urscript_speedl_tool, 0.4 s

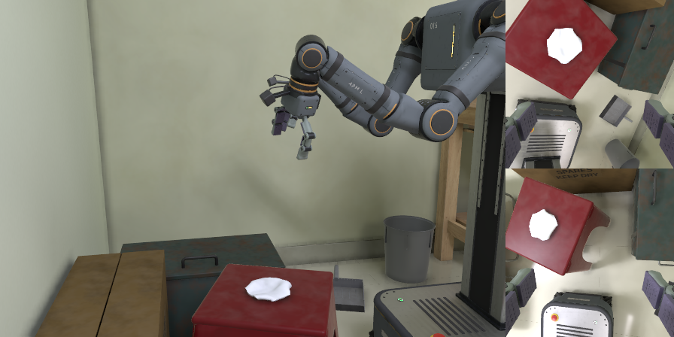R 100 180 1405, -30 92 -25, -16 20 97, 106. L 81 177 1065, -19 93 32, -45 -37 81, 106. Camera 1007, 0 21 98, 100 2 0

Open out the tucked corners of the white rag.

speedl(in_tool([-0.030, 0.017, 0.082, 0.00, 0.00, 0.00]), a=5) # right
rq_move(0) # right
speedl(in_tool([-0.002, -0.035, 0.082, 0.00, 0.00, 0.00]), a=5) # left
rq_move(0) # left
